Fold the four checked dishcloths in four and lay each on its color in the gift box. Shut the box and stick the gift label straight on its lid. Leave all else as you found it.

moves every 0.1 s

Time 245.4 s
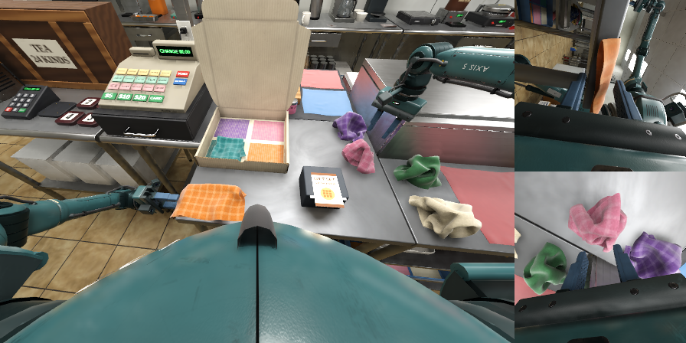C552 R600594363500600501437500577040e611525290 L438627318599493490493400501039e385573276 E500552

L500497501
L499496501
L499497500500500500488
L500497500
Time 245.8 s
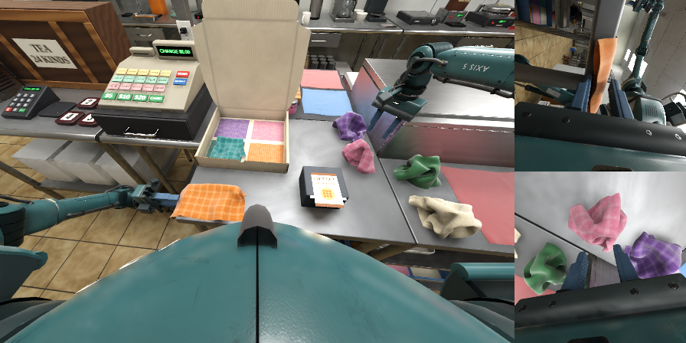C552 R600594363500600501437500577040e611525290 L438626318599493490493400501023e384572275 E500552

L501497500
L501497500
L500497499500500500490
L500497500500500501500e497494501
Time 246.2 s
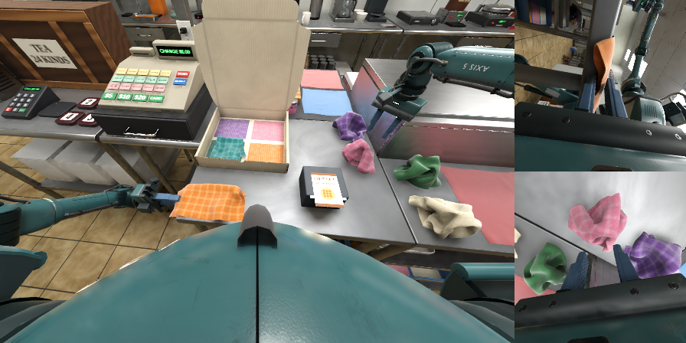C552 R600594363500600501437500577040e611525290 L438625318599493490493400501011e384571275 E500552

Le498494502
L500499500500500501500
L500499500500500501495
L499499500500500501495
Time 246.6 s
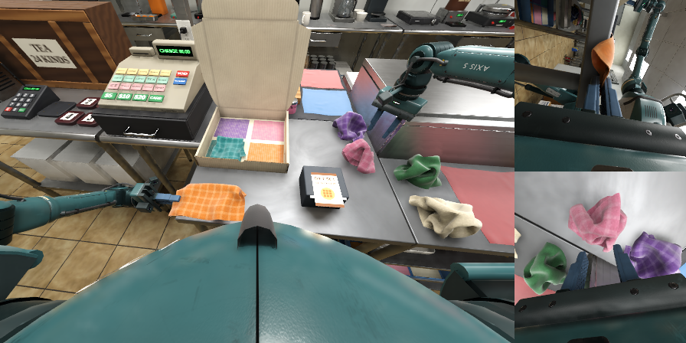C552 R600593363500600501437500577040e611524290 L438624318599495490495400501003e383569276 E500552

L500499500500500501500
L500499500500500501500
L500499500500500501500
hold
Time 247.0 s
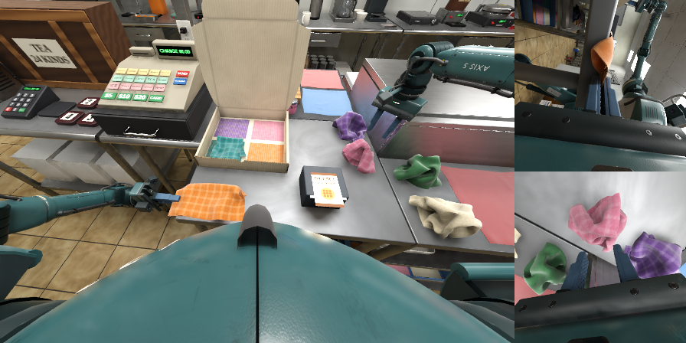C552 R600593363500600501437500577040e611524290 L438624318599496490496400502003e382568275 E500552

hold
hold
L500496500501500502500
L500492500501500504500
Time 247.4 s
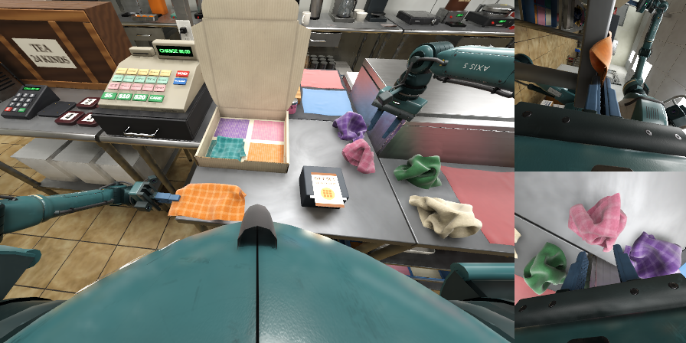C552 R600593363500600501437500577040e611524290 L438623318600498490498400501003e381567275 E500552

L499490499500500505500
L499491499500500505500
L499492500501500505500
L499492500501500504500
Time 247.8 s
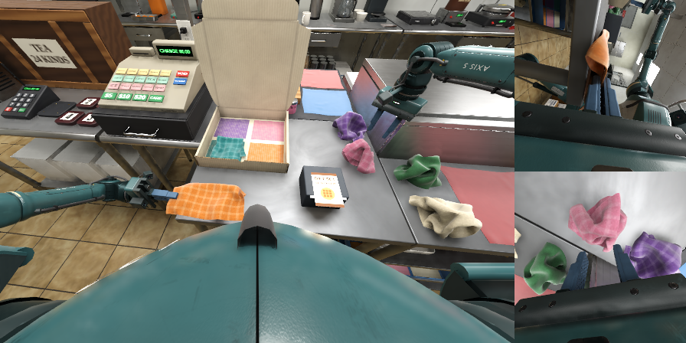C552 R600593363500600501437500577040e611524290 L438619318599506490506400500003e377561272 E500552

L499495500
hold
hold
hold
L500500500500500500508
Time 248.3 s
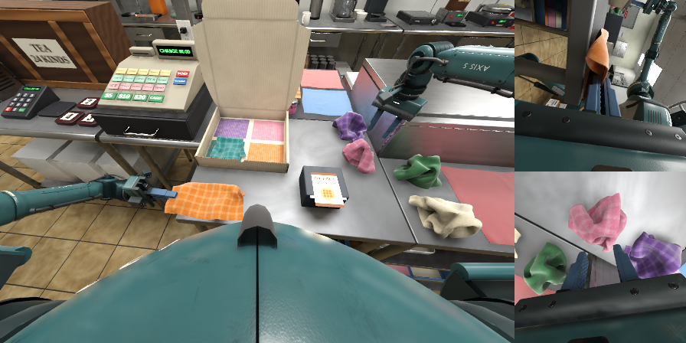C552 R600593363500600501437500577040e611524290 L437618318599507490507400500003e376560271 E500552

hold
hold
hold
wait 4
L500500499
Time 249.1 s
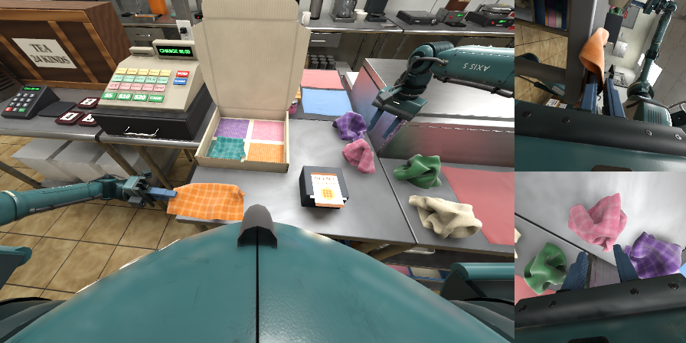C552 R600593363500600501437500577040e611524290 L437618318599507490507400500011e376560271 E500552

L500500496
L501500493
L500500492
L500501491
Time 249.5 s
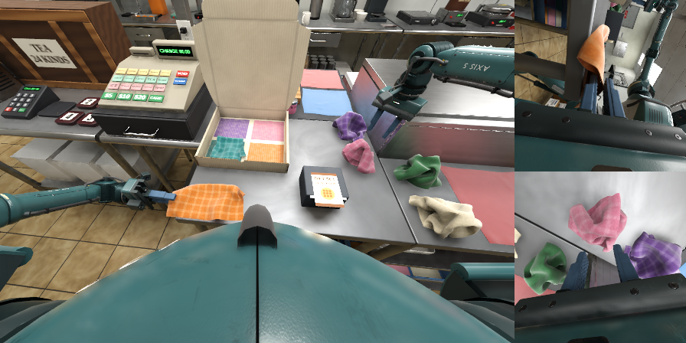C552 R600593363500600501437500577040e611524290 L438618315599507490507400500011e375559270 E500552

L500502491
L501501491
L500501490
L499501490
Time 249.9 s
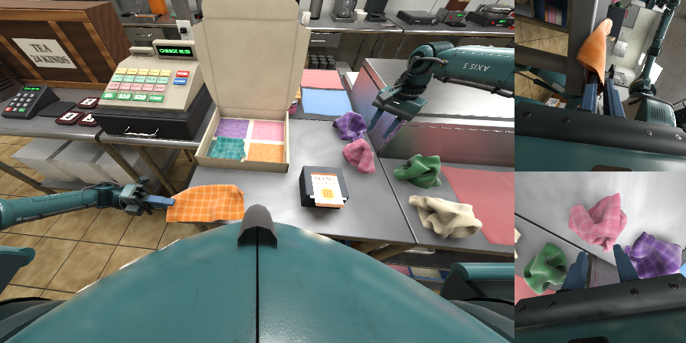C552 R600593363500600501437500577040e611524290 L438619311599507490507400500011e374559267 E500552

L499501490
L499500490
L500500490
L500501491
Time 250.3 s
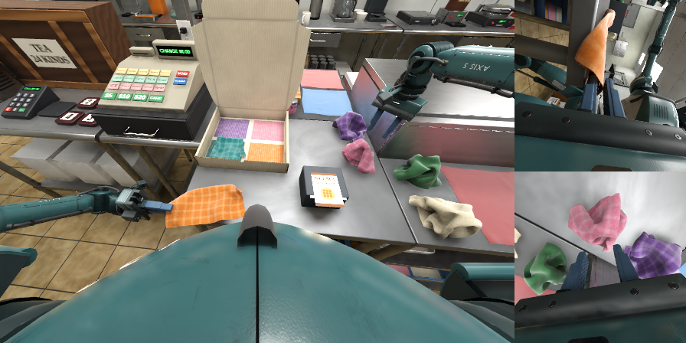C552 R600593363500600501437500577040e611524290 L438619306599507490507400500011e373558265 E500552

L500501494
hold
hold
hold
L500500500500500500489
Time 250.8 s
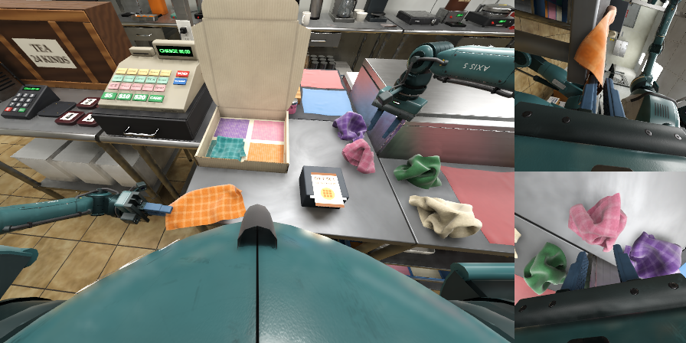C552 R600593363500600501437500577040e611524290 L437619305599507490507400500010e372557264 E500552

hold
hold
hold
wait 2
L504491505500500505500
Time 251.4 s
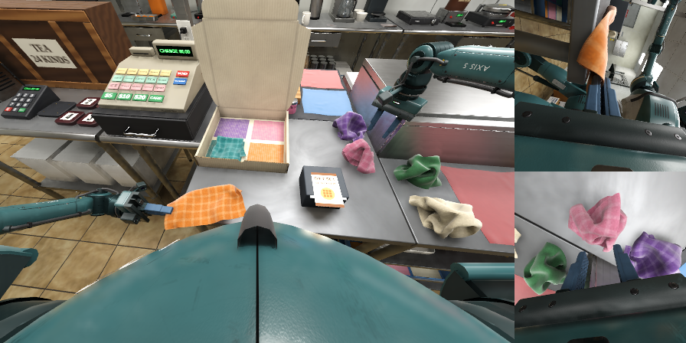C552 R600593363500600501437500577040e611524290 L437619305599507490507400500003e372557264 E500552

L508483511501500511500
L510479513501500513500
L509479513501500512500
L509480513501500512500
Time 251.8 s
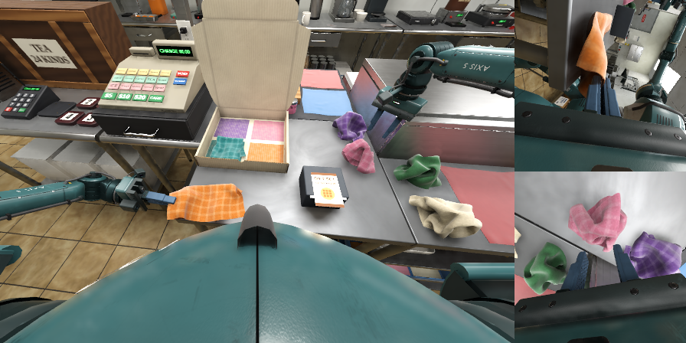C552 R600593363500600501437500577040e611524290 L441611310597524490524403499003e369550261 E500552

L509480513501500512500
L511479511501500512500
L512478509501500512500
L512478508501500512500e499487501
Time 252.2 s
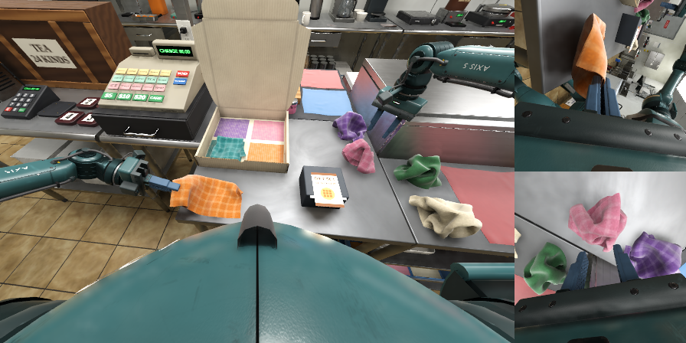C552 R600593363500600501437500577040e611524290 L446602315591541491541409497003e368544260 E500552

L513478508501500511500e500487504
L513477508501500511500
L512477507501500511500
L512477508502500511500
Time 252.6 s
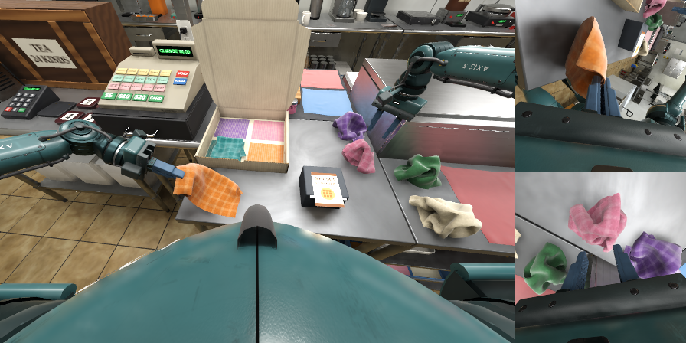C552 R600593363500600501437500577040e611524290 L451593318584554492554416496003e369539262 E500552

L512477507501500512500
L512477507501500512500
L511477508500500511500
L509482506497498511500
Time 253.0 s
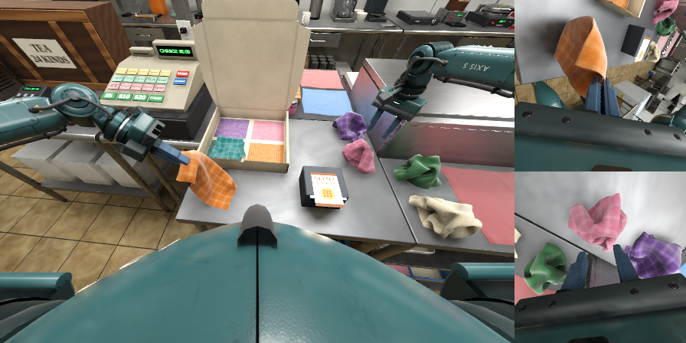C552 R600593363500600501437500577040e611524290 L456582322571570493569428494003e371535268 E500552

L508486504494495512500
L507488503493494512500
L507488503493494512500
L507488503492494512500e513481519
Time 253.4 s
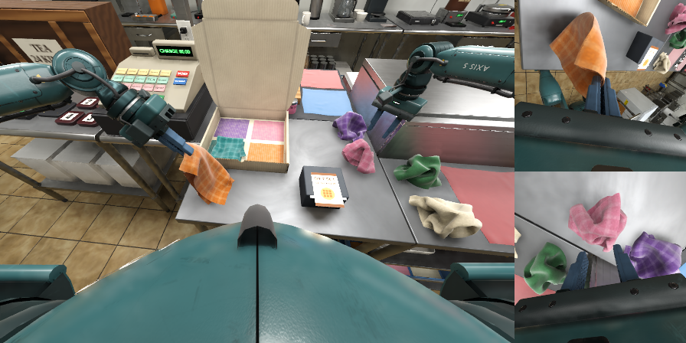C552 R600593363500600501437500577040e611524290 L459576323558581491581442506003e375529275 E500552

L507487503492494512500e515479519
L507487503492494512500
L507487503492494512500
L507486503493495511500
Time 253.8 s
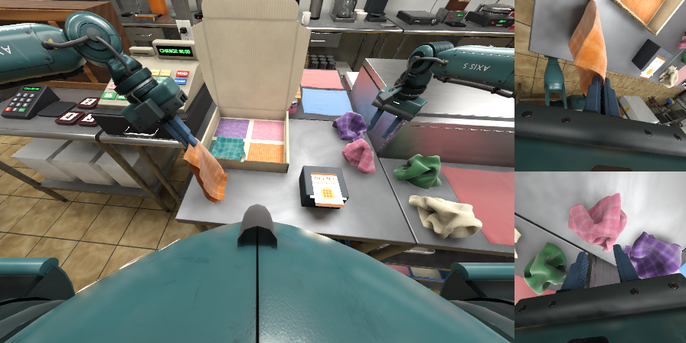C552 R600593363500600501437500577040e611524290 L462570325544589485589459520003e382520283 E500552

L508486502493495511500
L508487502492494512500
L507488502492494512500
L506487502493494512500
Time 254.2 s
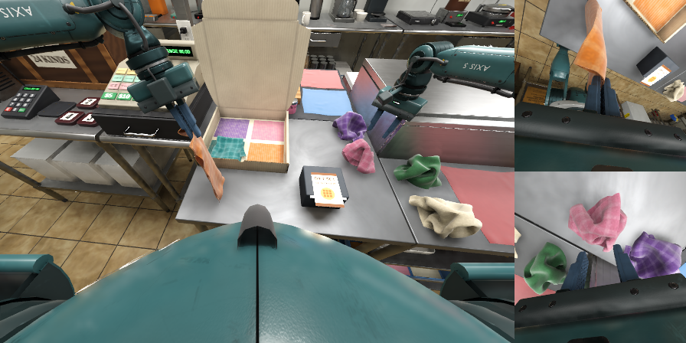C552 R600593363500600501437500577040e611524290 L466564325529593478592478531003e391513291 E500552

L506486503493494512500
L507486503492494512500
L507486502493494511500
L505487502496491507500
